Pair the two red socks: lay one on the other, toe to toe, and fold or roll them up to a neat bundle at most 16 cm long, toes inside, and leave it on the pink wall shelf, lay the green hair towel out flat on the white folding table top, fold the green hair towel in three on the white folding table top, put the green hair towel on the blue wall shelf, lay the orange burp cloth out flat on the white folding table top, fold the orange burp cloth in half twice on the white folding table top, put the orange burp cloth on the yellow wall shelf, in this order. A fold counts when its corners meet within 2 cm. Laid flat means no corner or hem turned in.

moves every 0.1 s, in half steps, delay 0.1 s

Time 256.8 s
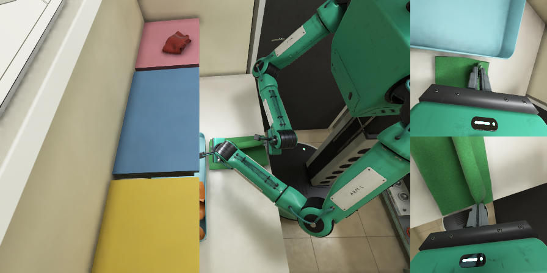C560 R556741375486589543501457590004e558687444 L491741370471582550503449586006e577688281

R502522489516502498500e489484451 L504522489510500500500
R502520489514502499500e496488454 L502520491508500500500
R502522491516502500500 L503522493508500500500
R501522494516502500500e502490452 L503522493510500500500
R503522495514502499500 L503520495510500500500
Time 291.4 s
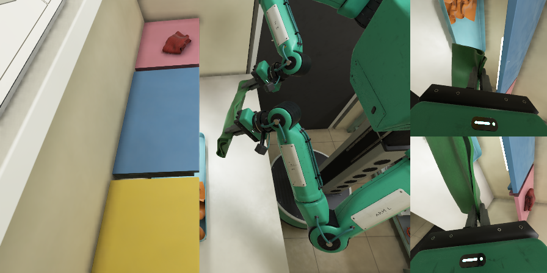C560 R527666398433570524437429531008e547593470 L508667348432570522435429528007e579683271

R537568490490532490500 L495566513490532490500
R538568487490532490500 L493568514490532490500
R539566483490532490500e483554463 L491566516490532490500
R541566481490532490500e485530450 L490564519492532490500
R540566477490532490500 L488562519492534490500e489490498
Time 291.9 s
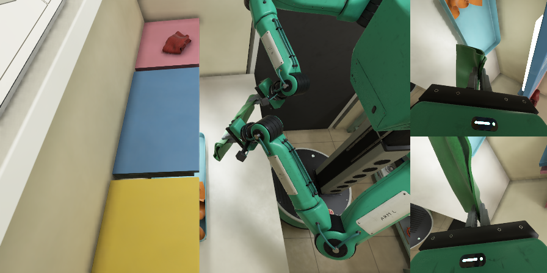C560 R536684395448578535443438554008e542608461 L505685352447578532440439552007e582683266

R538564475490532490500 L488562519490534490500
R535562474488532490500 L490560521490532490500
R534560476488532490500 L491558525490532490500
R529556475490532490500e502556479 L493552522490532490500
R525548474490528490500 L496548519492530492500
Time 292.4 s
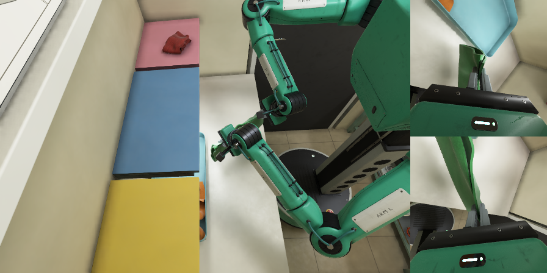C560 R545701388467586539456449574007e540622452 L502701357465586538453449572007e579681268

R516530482492518493500 L498528511495518495500
L501510504
hold
hold
L502496502500502500500
